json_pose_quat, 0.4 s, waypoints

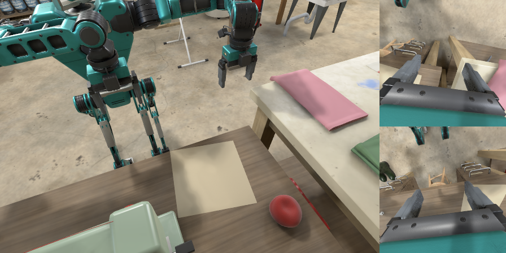R 407 48 965, 0 0 -100, 0 100 0, 94. L 384 434 916, 0 0 -100, 0 100 0, 94. Camera 895 100 1355, -63 19 -75, 35 94 -5
{"right": {"position": [0.407, 0.048, 0.965], "rotation": [0.000, 0.001, 1.000, 0.000], "gripper": 0.094}, "left": {"position": [0.384, 0.434, 0.916], "rotation": [0.001, 0.000, -1.000, 0.000], "gripper": 0.094}}

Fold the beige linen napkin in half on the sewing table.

{"right": {"position": [0.407, 0.048, 0.898]}, "left": {"position": [0.384, 0.434, 0.849], "rotation": [0.000, 0.000, -1.000, 0.000]}}
